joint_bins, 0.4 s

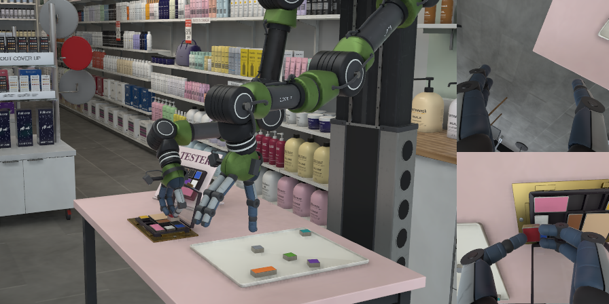R joints 16 3 87 41 -90 88, 482 -260 918, 0 1 -100, -25 -97 -1, 17, tips 0 -17 129, 12 17 131, -12 17 131. L joints 0 50 39 0 -111 0, 736 220 1065, 30 0 -95, -95 0 -30, 126, tips 0 75 145, 12 -74 147, -12 -74 147. Torso joints 816. Base. Camera 1583 1071 1439, -69 -70 -19, -71 70 1

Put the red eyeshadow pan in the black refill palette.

155 144 101 126 125 106 4 128 128 128 128 128 128 128 128 128 128 128 129 128 128 128 255 128 128 128 128 128 128 128 128 128 128 128 128 128
